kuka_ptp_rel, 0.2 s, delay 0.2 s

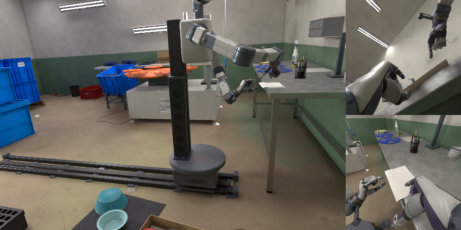R joints 64 34 -79 93 97 -50 10, 493 9 880, -46 33 -82, 66 75 -7, 72, tips 15 -12 123, 15 106 124, 6 44 74, -10 40 67, -21 39 60. L joints 14 31 -82 82 -104 -102 125, 439 169 801, 99 15 0, 0 0 -100, 23, tips 15 -20 124, 15 -73 125, 6 -44 74, -10 -40 66, -22 -39 59. Torso joints 687. Base. Camera 302 -1618 1146, -27 91 -30, 96 26 -7

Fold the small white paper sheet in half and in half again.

R: PTP_REL {A1 -2.08, A2 0.00, A3 -0.34, A4 -0.72, A5 -0.68, A6 1.34, A7 -1.62}
R: GRIP(71.6)
L: PTP_REL {A1 0.36, A2 0.35, A3 -0.24, A4 -0.01, A5 -0.14, A6 0.62, A7 0.92}
L: GRIP(22.7)
